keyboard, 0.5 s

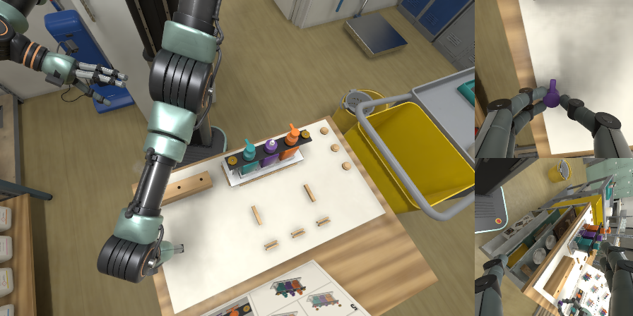R -325 496 398, 76 65 -5, 65 -76 -8, 126, tips 0 -75 146, 12 74 147, -12 74 147. L -163 643 -16, 1 100 0, 98 -1 19, 16, tips 0 16 145, 12 -18 146, -12 -17 147. Base. Camera 692, 5 92 38, 100 -5 0

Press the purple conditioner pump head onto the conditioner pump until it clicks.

L> r1 x15 B 0 -2 4.2
